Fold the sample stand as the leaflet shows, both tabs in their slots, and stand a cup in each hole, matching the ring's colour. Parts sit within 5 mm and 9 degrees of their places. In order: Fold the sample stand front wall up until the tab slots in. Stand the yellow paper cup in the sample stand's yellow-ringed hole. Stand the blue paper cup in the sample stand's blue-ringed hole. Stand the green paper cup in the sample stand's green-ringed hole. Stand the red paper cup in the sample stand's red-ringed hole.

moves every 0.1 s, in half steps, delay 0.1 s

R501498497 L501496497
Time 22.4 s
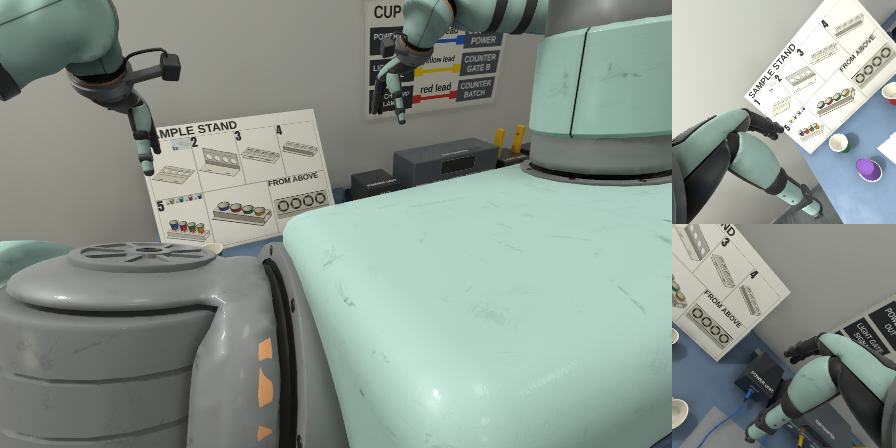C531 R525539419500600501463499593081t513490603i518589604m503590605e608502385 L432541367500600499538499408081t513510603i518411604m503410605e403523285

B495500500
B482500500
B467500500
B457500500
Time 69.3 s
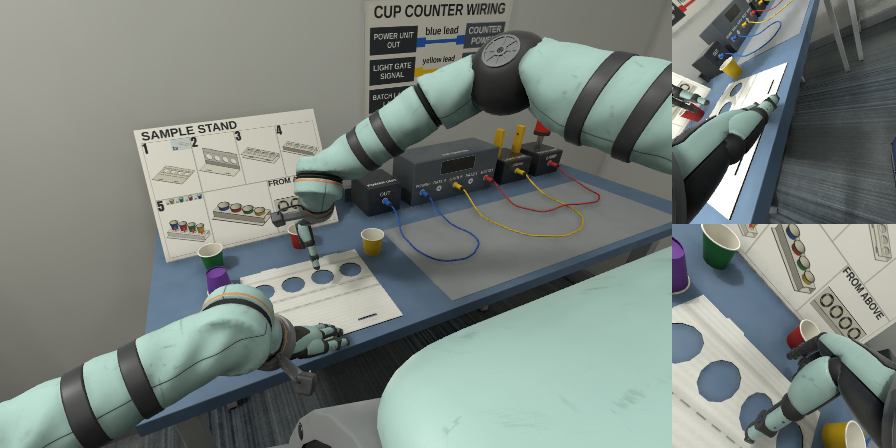C531 R483600387505599486466515593061t513489603i512589604m505537562e552515356 L489613324508599488460492409024t547413562i522380581m504371586e419566261

R495522497
R497518497
R499510498 Lm500502502
hold
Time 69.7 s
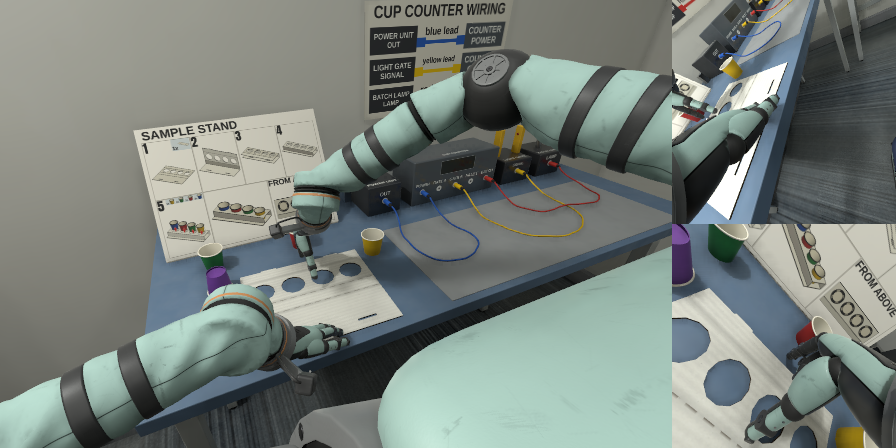C531 R482605387505599486466515593061t513489603i512589604m505537562e550519355 L489613324508599488460492409024t547413562i522380581m504371586e419566261

hold
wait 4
Lm499501502
hold
hold
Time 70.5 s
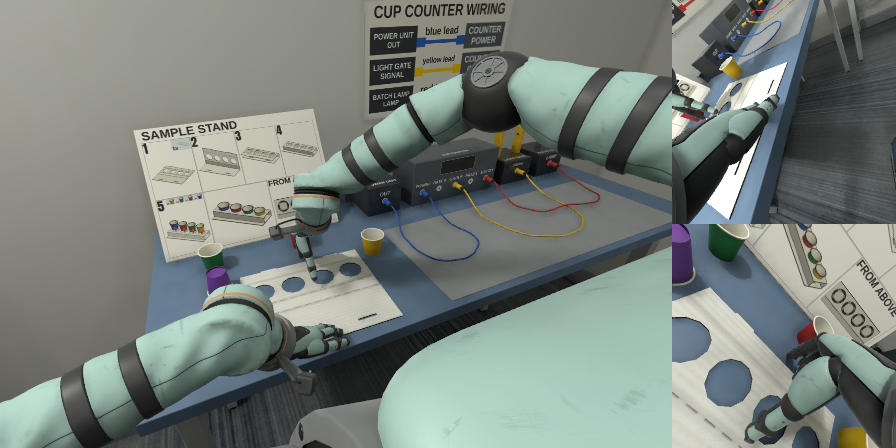C531 R482606387505599486466515593061t513489603i512589604m505537562e550520355 L489613324508599488460492409025t547413562i522380581m504371585e419566261

R504498499 Lm500504504
Lm500505504
L502502499m500504503
R503496497 L502504499m500501501
L503504497
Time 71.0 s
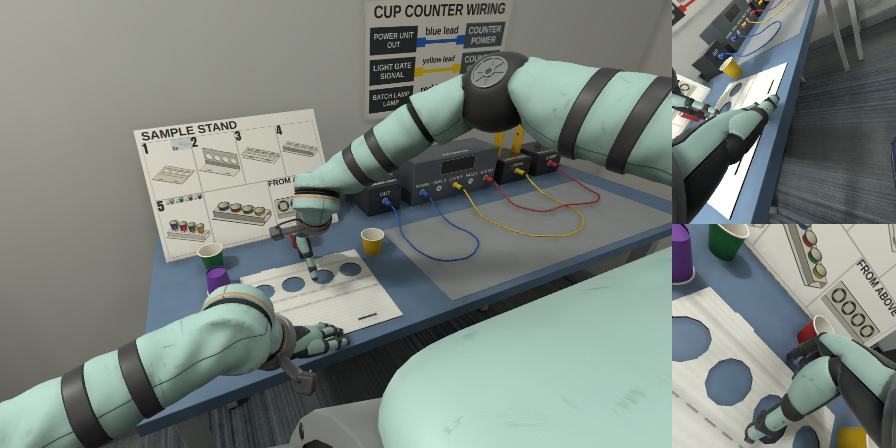C531 R482606387505599486466515593061t513489603i512589604m505537562e550520355 L489613325508599488460492409024t547413562i522380581m504372586e419566261

hold
L502504499m499503503
hold
L504504499m499504504
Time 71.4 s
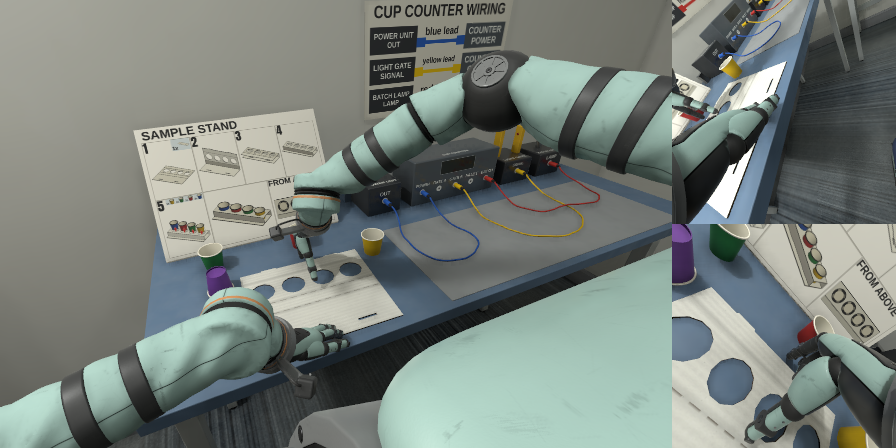C531 R482606386505599486466515593061t513489603i512589604m505537562e550520355 L489613324508599489460493409025t547413562i522380581m504370583e419566261

Lm499503504
L502504499
hold
Lm499505506
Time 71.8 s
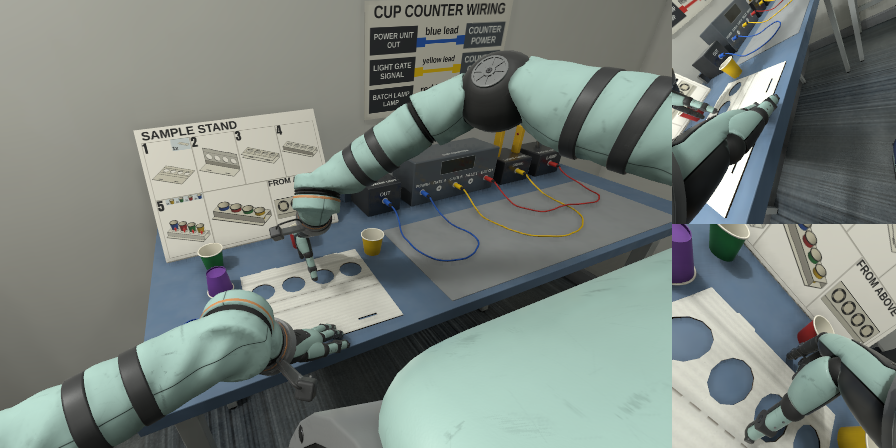C531 R482606386505599486466515593061t513489603i512589604m505537562e550520355 L489614324508599489460493409026t547413562i522380581m504368582e419567260

Lm499506507
Lm499507508
hold
L502504499m499507508
R502498499 Lm499508509
R502500499
L502506499m499509509
R502500499 Lm499509510
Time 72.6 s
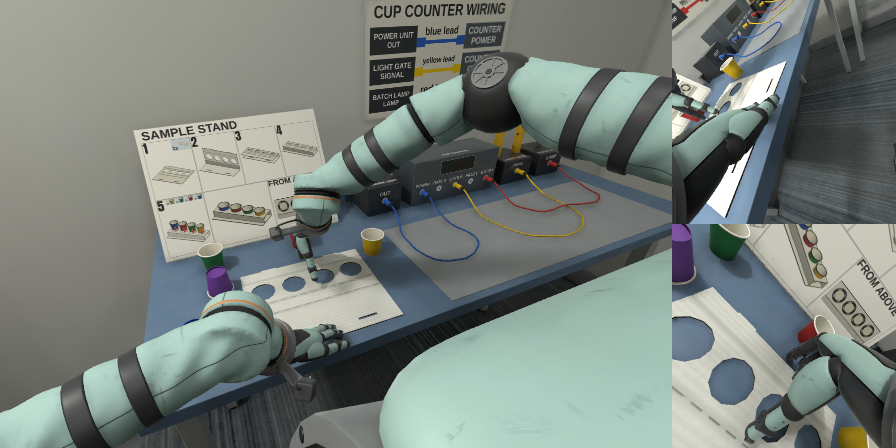C531 R482606386505599486466515593061t513489603i512589604m505537562e550520355 L489614324508599490460494408026t547413562i522380581m504369583e419567260

R502502499 Lm498509510
R502502499
R502500499 Lm498510511
R502500499 L501508497
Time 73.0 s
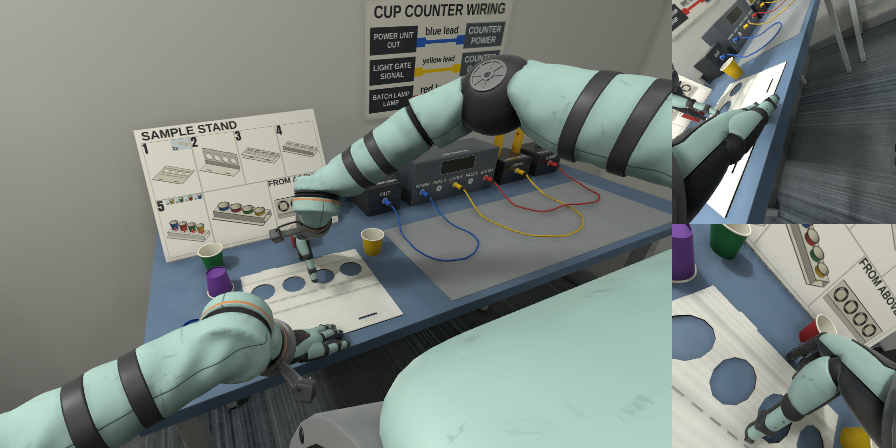C531 R482607386505599486466515593061t513489603i512589604m505537562e549521355 L489614325508599490460495408025t547413562i522380581m504369583e419567260

R502500499
R503500501e502510506 L502506499m498512512
R503500501e505514509
R504502501e504512507
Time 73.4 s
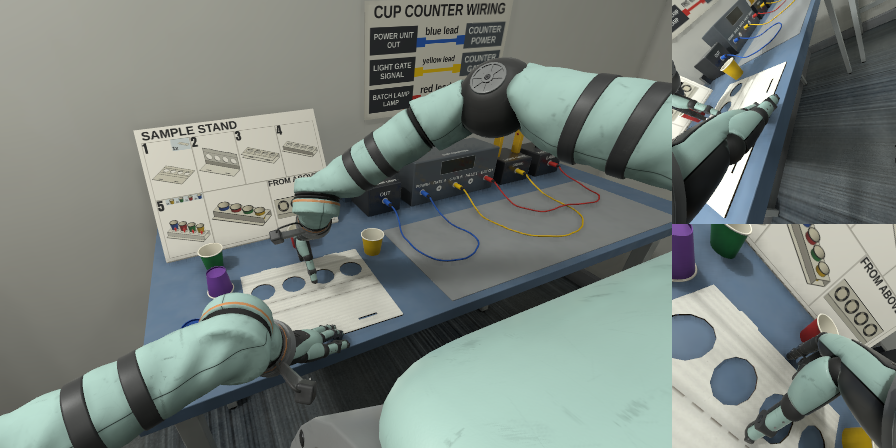C531 R482608386505599486466514593061t513489603i512589604m505537562e549522355 L489614325509599491460495408026t547413562i522380581m504369583e419567260

R503498501e495502497
R502498499 L501508497m498512511
Lm498512512
Ri501500500 L501508497
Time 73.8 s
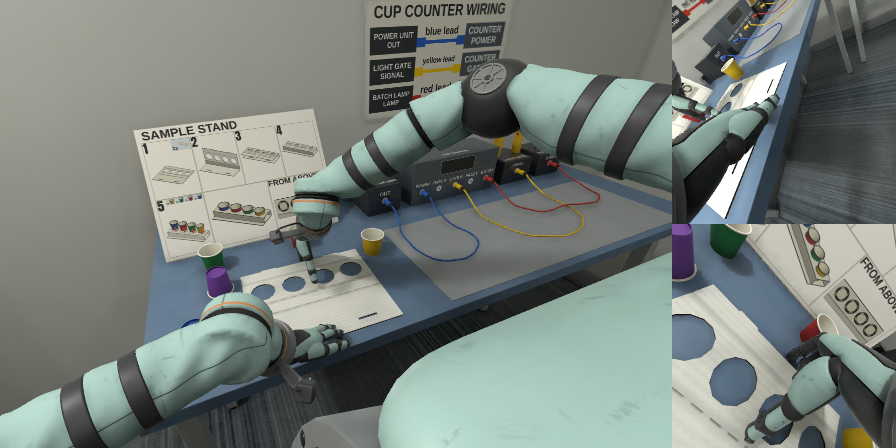C531 R481608386505599487466514593061t513489603i512589604m505537562e550522356 L489614325509599491460495408025t547413562i522380581m504370584e419567260

Lm498513512
hold
Lm499514513
R503498497
R505498496
R505498496
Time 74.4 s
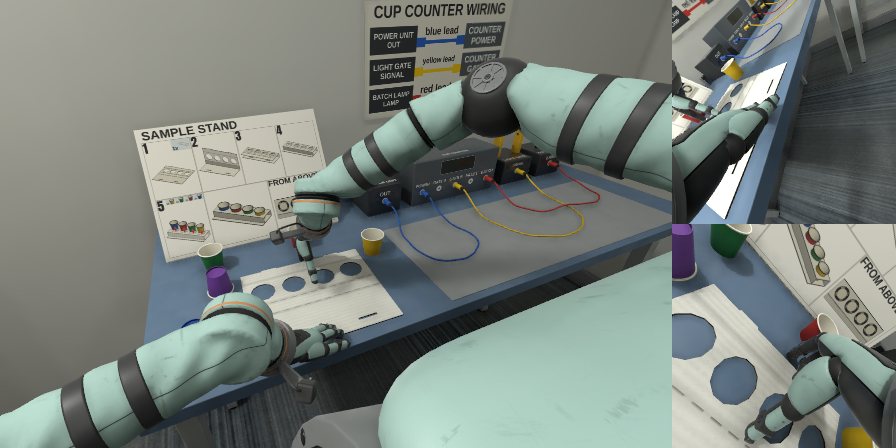C531 R482608386505599487466514593062t513489603i513590604m505537562e550522356 L490614325509599491460495408025t547413562i522380581m504370584e419567260

R503498497
R503498497 Lm498514514
R503498495i500498500
Lm498515514
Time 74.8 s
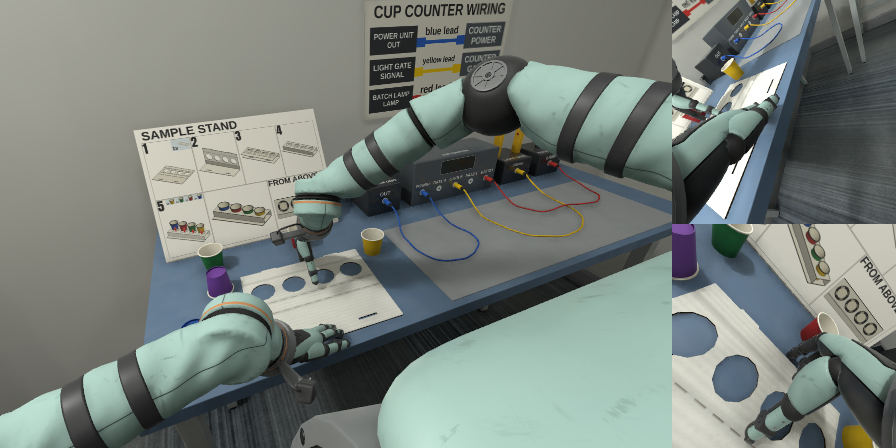C531 R482608386505599487466514593062t513489603i513590603m505537562e550521356 L490614325509599491460495408025t547413562i522380581m504370584e419567260

R503498497
R505498496 Lm499514513
Lm499515513
R503498497i499497501
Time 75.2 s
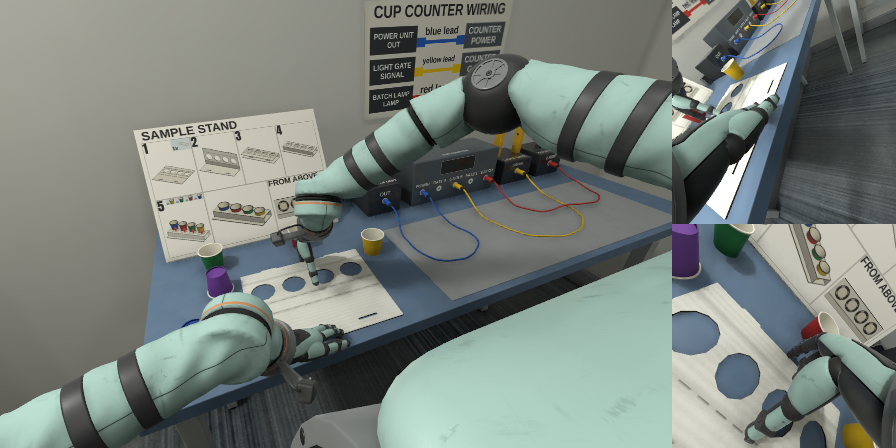C531 R482608385505599487466514593062t513489603i513590603m505537562e550521356 L490614325509599491460495408025t547413562i522380581m504371585e419567260

R503498497i499495501
R504496494i499493502 L501506496m499515514
Ri500491503
R504498494i500489503 L501508497m498515514
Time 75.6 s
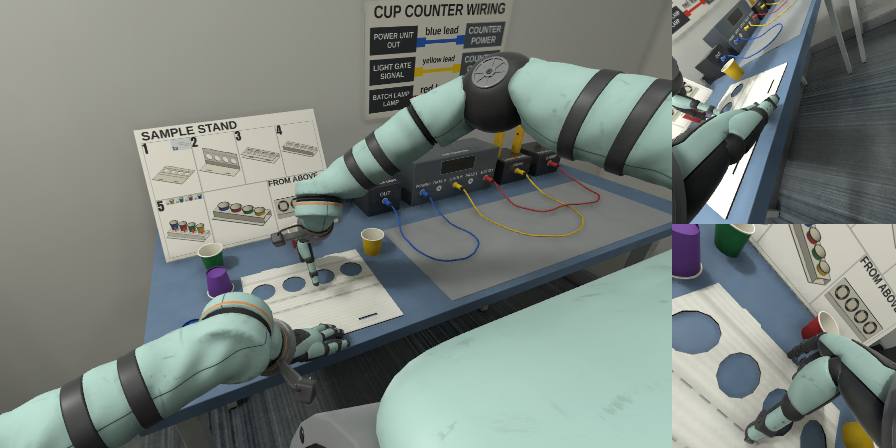C531 R482607384505599487466514593062t513489603i513590603m505537562e550520356 L489614325509599491460495408025t547413562i522380581m504371585e419567260

Ri500488503
R502498499i500486503
Ri501487503
hold
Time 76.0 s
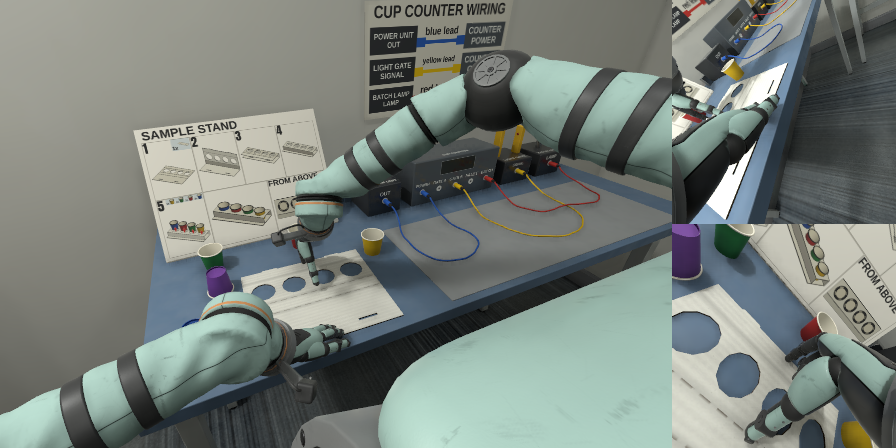C531 R482607384505599487466514593059t513489603i512584605m505537562e550520356 L490614325509599491460495408025t547413562i522380581m504371586e419567260

Lm498515513
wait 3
L501508496
hold
hold
Ri501492502 Lm498514513
hold
hold
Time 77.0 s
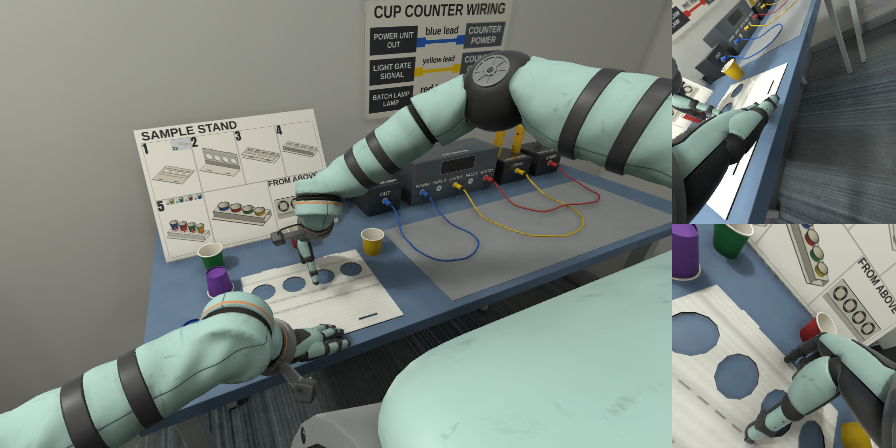C531 R482607385505599487466514593058t513489603i513582606m505537562e550520356 L490614325509599491460495408025t547413562i522380581m503371586e419567260

R503502497
Lm499514513
hold
Ri501493501
Ri501494501
hold
Lm498514512
hold
hold
Ri501494501
Lm499514513
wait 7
Ri501493501
hold
hold
hold
Ri501492502
hold
hold
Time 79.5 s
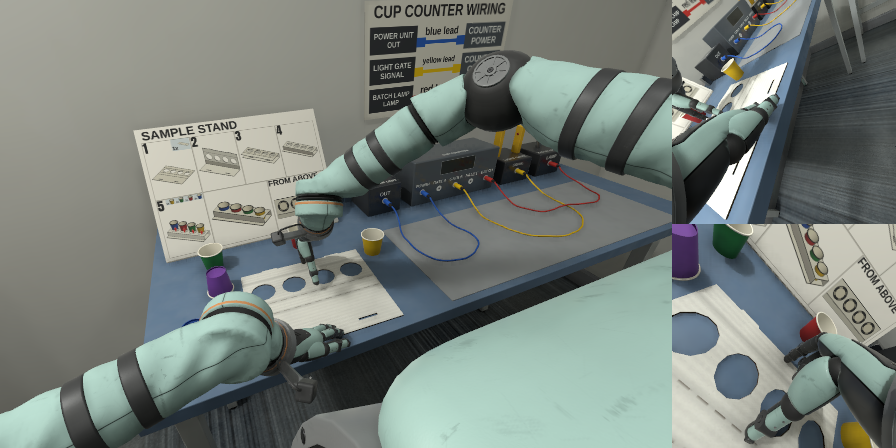C531 R482607385505599487466514593058t513489603i513582605m505537562e550520356 L490614325509599491460495408025t547413562i522380581m504371585e419567260

hold
hold
hold
hold
hold
Ri501493501
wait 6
Lm498515514
hold
hold
Ri500492501
Lm499514513
hold
hold
Lm498514512
Lm498513512
Lm498514512
hold
Ri501492502
hold
hold
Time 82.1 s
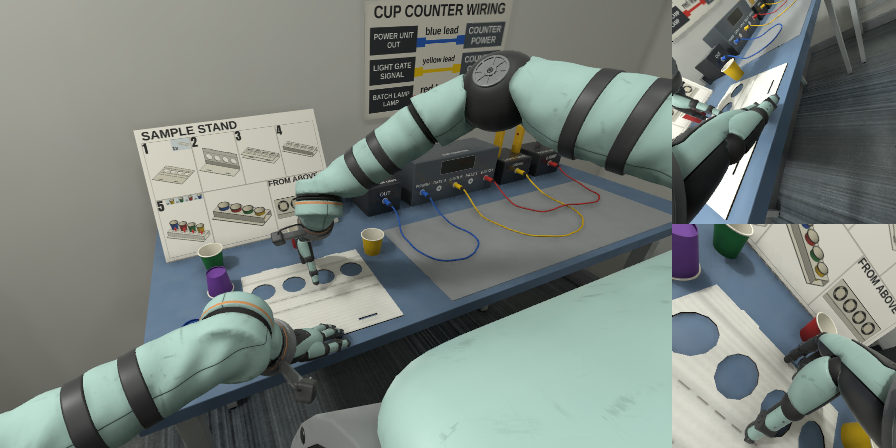C531 R482607385505599487466514593058t513489603i513582605m505537562e550520356 L490614325509599491460495408024t547413562i522380581m504371586e419567260

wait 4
Ri501493501
hold
hold
hold
Lm499514513
hold
Lm499513513
Ri500493501
Lm499514513
hold
hold
R503500497t500503501i501489502
R503496497t500508501i500492502
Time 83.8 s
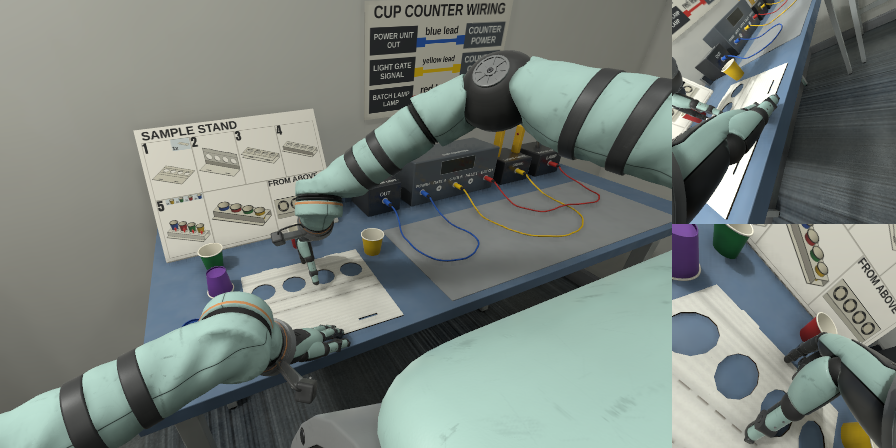C531 R482607385505599487466514593058t513489603i513582605m505537562e550520356 L490614325509599491460495408025t547413562i522380581m504371586e419567260

R503490497t500508502i500494501 Lm498512511
R503486497t500511502i500490501m500500498
R504488501500500500500t500518502i500480501m500500497
R506496504503500501500t501520502i501477501 Lm498513512
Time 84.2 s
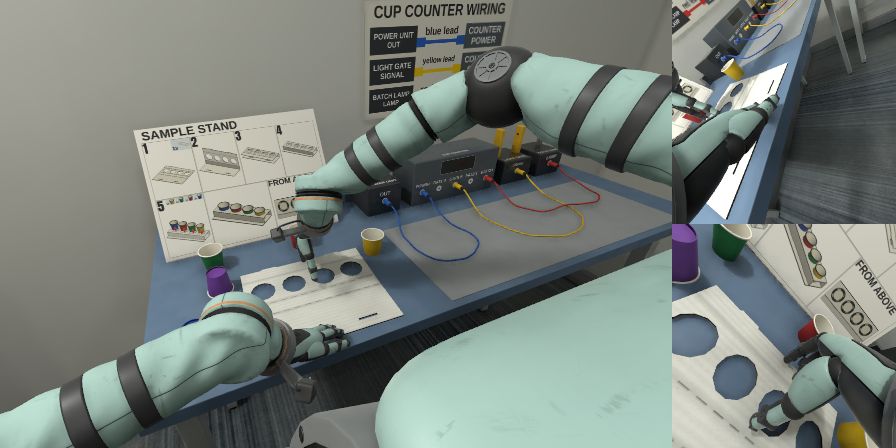C531 R482605385505599487466514593047t513500605i513581606m505537561e550519356 L490614325509599491460495408025t547413562i522380581m504371586e419567260

R506502506505500503500t501524500i502471499m500500497
R508506506505500503500t501515499i502476498
R508506506505500503500t500510499i501478498m500500497
R510506505507500502500t500502500i501483498 L500508500m495511510
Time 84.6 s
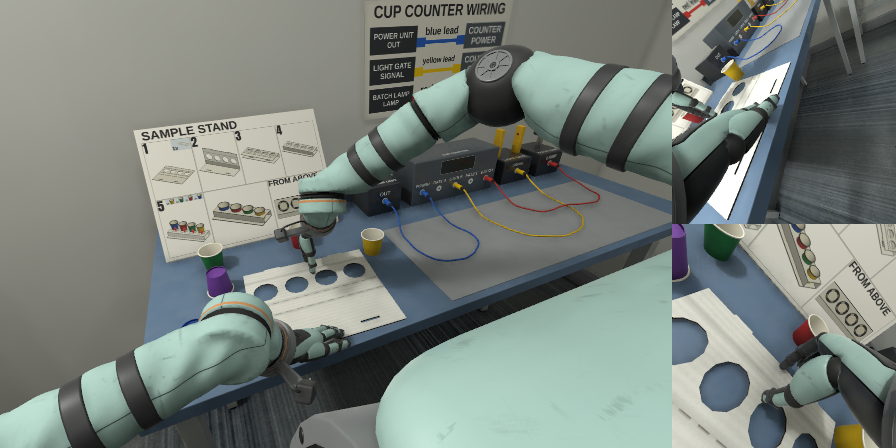C531 R483606387503600491466510593016t514524606i513568607m505537558e551518356 L490614324509599491460496409024t547413562i522380581m507372587e419567260

R511508507507500502500t500502500i501484498m500500497
R510508509505500503500t500499500i501488498 L500508500m494510509
R510508509505500503500t500501500i501488498m500500498 Lm493509508
R510508509507500502500t500499500i501492499m500500498
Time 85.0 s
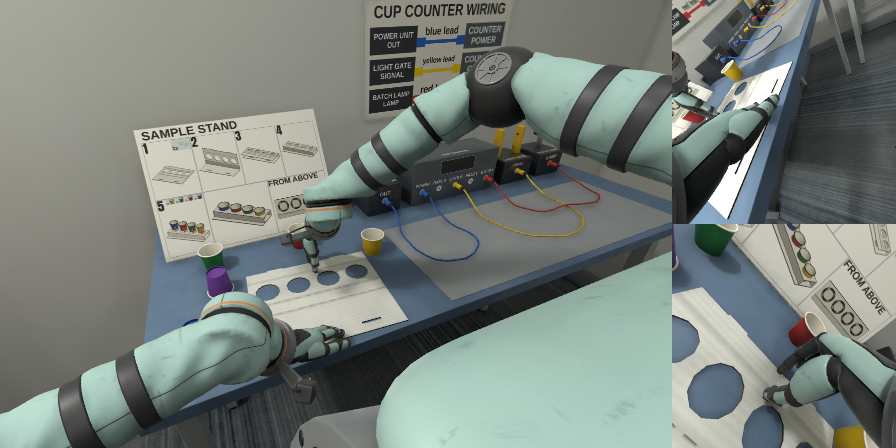C531 R485608390501600496465504594011t514525606i514559606m505537555e551519356 L490613324509599491459496409023t547413562i522380581m507373588e419567260

R510510509505500503500t500502499i500491498m500500498 Lm492508507
R509516508504500501500t499506499i501490498m500501498 L498508501m492508507
R508518506t498509497i500491495 Lm491509508
R506522506t497506498i500496497 Lm491509508
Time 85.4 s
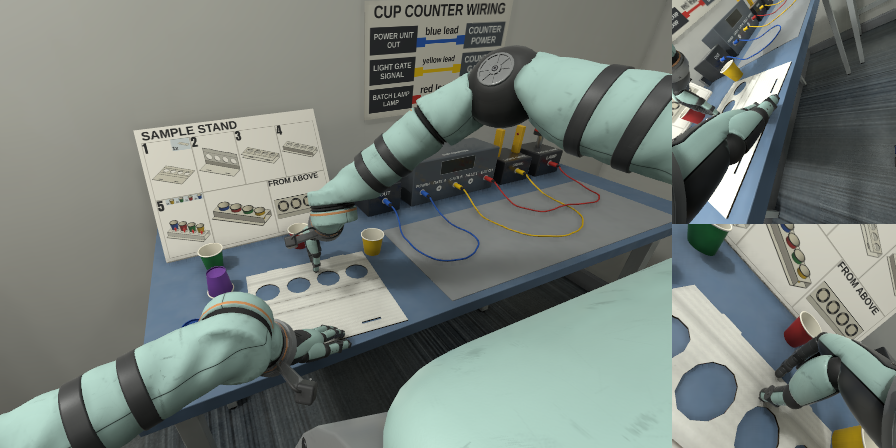C531 R486608391500600500465500594009t517523606i515551605m505538552e551519356 L490613324508599491459495409024t547413562i522380581m506372587e419567260

R504522507t497506498i500501498m500500501 Lm491509508
Rt497508497i500502498 L497510503
Rt497508498i500500498
Rt497508498i500500498
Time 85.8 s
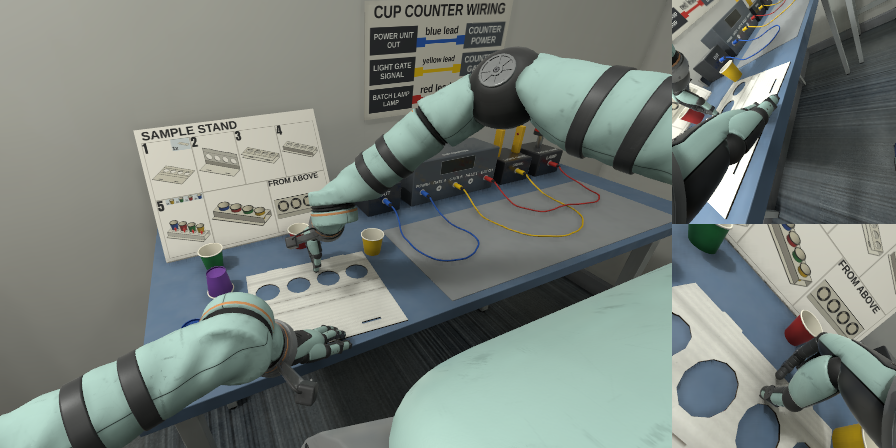C531 R486608391500600499465501594007t518524605i515549601m505538553e551520357 L490614324508599491459495409024t547413562i522380581m504372586e419567261

R499502504500500500500t495481497i498517495m500499509 Lm491509509
Rt494481489i498519493m500497508
Rt494477482i498518494m500499507 Lm491509509
Rt496488487i499508495
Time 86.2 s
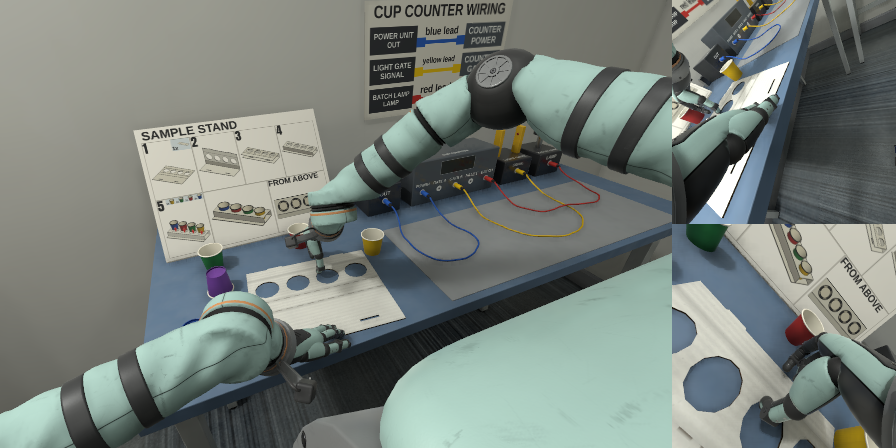C531 R486609391500600498466502594023t514514602i513561596m505536560e552520357 L490614325508599491459495409025t547413562i522380581m502370585e419567260

Rt499500495 Lm494511510
Rt501505499i500501499 Lm495511510
R504498501t502507499i500499500
R504500501500502500500t501503500i500499500 Lm497511511
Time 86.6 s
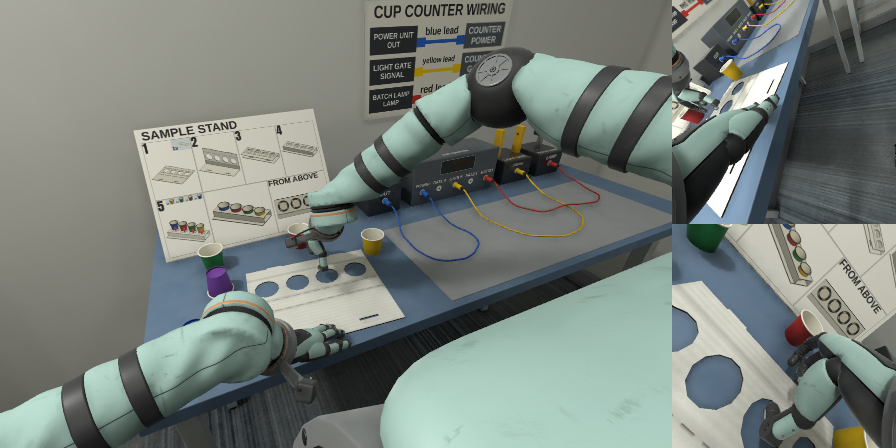C531 R486608391500600499465501594032t512508591i513569592m505536562e551519356 L490614325508599490459495409025t547413562i522380581m501370584e419567260

R507502502500504500500t501501500 L499508498
R509502503502504499500 Lm498512511
R511502502503504501500 Lm498512512
R511502501503504501500 Lm498513512
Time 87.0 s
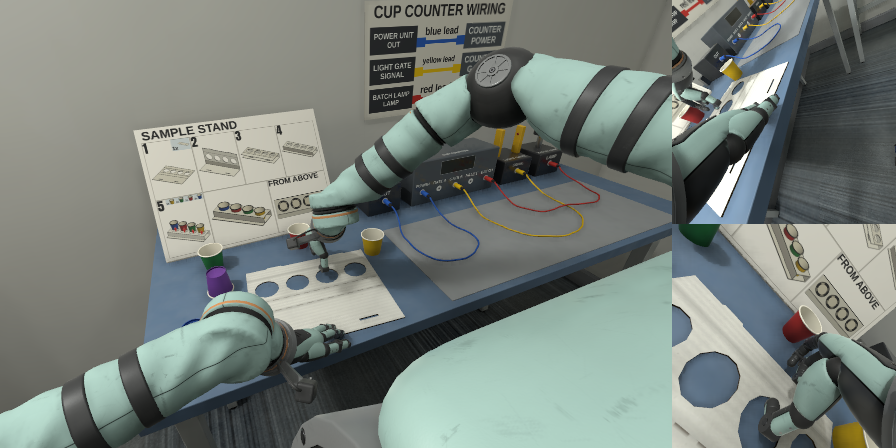C531 R487609392500600500468500595030t513510591i513568592m505536562e551519357 L490614325508599491459495409025t547413562i522380581m502370584e419567260

R509500501
R507500502500502500500 Lm498513513
hold
R504498501500502500500 Lm499513513
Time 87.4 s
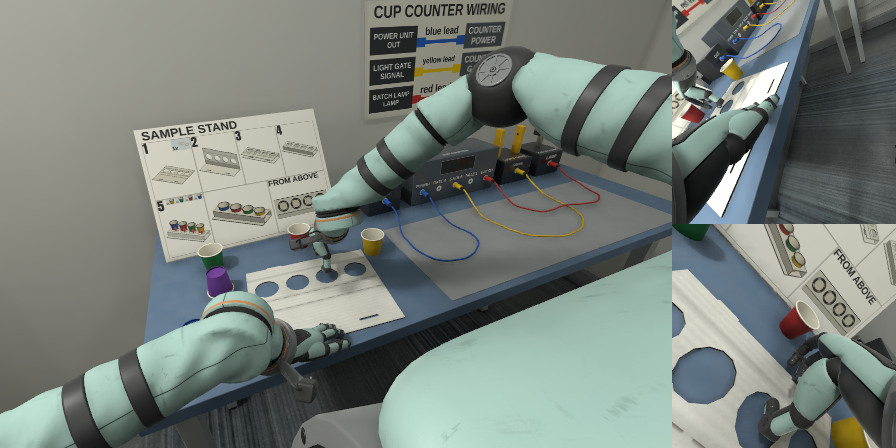C531 R488610392500600501470499595030t513510591i513568592m505536562e552519357 L490614325508599491460495409025t547413562i522380581m502370584e419567260

Lm499514513
hold
Lm499514514
Lm499514513
R502500499 Lm499515514
R502502499 Lm499514513
R501502502 Lm499515513
